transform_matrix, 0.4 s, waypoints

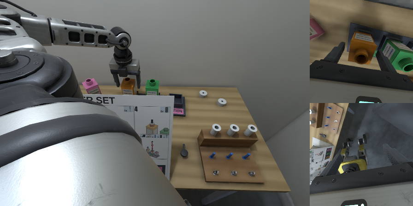R 276 -170 404, 0 0 -100, 0 -100 0, 110. L 296 515 110, 0 0 -100, 72 -70 0, 84. Base. Head 52 49. Camera 89 61 534, 41 52 -75, 78 -62 0
right matrix: 1.000 -0.002 0.003 0.276 -0.002 -1.000 -0.002 -0.170 0.003 0.002 -1.000 0.404; gripper: 0.110
left matrix: 0.699 0.715 -0.001 0.296 0.715 -0.699 -0.001 0.515 -0.002 0.000 -1.000 0.110; gripper: 0.084
base: 0.000 0.000 0.000
head: 0.900 0.850

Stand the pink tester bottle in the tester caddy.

right matrix: 1.000 0.002 -0.002 0.277 0.002 -1.000 0.008 -0.169 -0.002 -0.008 -1.000 0.404
left matrix: 0.695 0.719 0.001 0.296 0.719 -0.695 -0.007 0.515 -0.005 0.005 -1.000 0.147
base: -0.001 0.000 0.000
head: 0.898 0.849
